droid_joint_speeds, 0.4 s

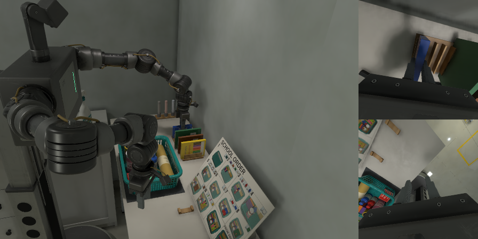R joints 117 56 -124 123 -72 6 -2, 428 -383 1103, 0 0 -100, -42 -91 0, 36. L joints 85 24 -123 51 -58 17 -45, 637 351 924, 0 0 -100, 19 -98 0, 17. Torso joints 879. Base. Camera 452 -1072 1820, 10 86 -51, 100 -9 4

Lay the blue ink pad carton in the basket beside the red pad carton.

[0.00, 0.00, 0.00, 0.00, 0.00, 0.00, 0.00, 0.67, 0.27, 0.11, 0.07, 0.27, -0.22, -0.01, 0.05, 0.93, 0.000, 0.000, 0.000, 0.000]
